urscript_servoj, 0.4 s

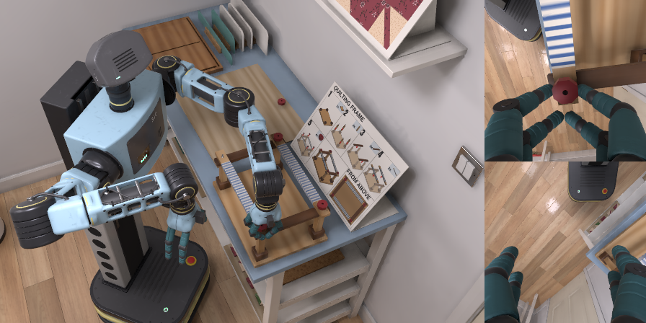R joints -12 125 35 122 129 -87 -45, 360 -252 1137, 0 0 -100, 0 100 0, 112, tips 19 -66 131, 19 66 131, -19 66 131, -19 -66 131. L joints 93 -9 -88 51 91 -93 -83, 514 -85 1008, 0 0 -100, 80 61 0, 25, tips 19 21 131, 19 -21 131, -19 -9 128, -19 7 127. Torso joints 706. Base. Camera 732 -858 2259, -23 61 -76, 93 36 1
servoj([-0.2042, 2.1801, 0.6075, 2.1279, 2.2536, -1.5213, -0.7797]) # right
rq_move(0) # right
set_thumb([0.019, -0.066, 0.131]) # right
set_index([0.019, 0.066, 0.131]) # right
set_middle([-0.019, 0.066, 0.131]) # right
set_ring([-0.019, -0.066, 0.131]) # right
servoj([1.6285, -0.1553, -1.5290, 0.8934, 1.5927, -1.6294, -1.4413]) # left
rq_move(198) # left
set_thumb([0.019, 0.021, 0.131]) # left
set_index([0.019, -0.021, 0.131]) # left
set_middle([-0.019, -0.009, 0.128]) # left
set_ring([-0.019, 0.007, 0.127]) # left
set_torso([0.706])
set_base([0.000, 0.000, 0.0000])

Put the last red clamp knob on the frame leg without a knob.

servoj([-0.2088, 2.1776, 0.6022, 2.1364, 2.2455, -1.5112, -0.7761]) # right
servoj([1.6184, -0.1140, -1.5269, 1.0197, 1.5894, -1.6285, -2.4343]) # left
rq_move(230) # left
set_thumb([0.019, 0.016, 0.130]) # left
set_index([0.019, -0.013, 0.129]) # left
set_middle([-0.019, -0.014, 0.130]) # left
set_ring([-0.019, 0.012, 0.130]) # left
set_torso([0.710])
set_base([0.000, 0.000, -0.0001])
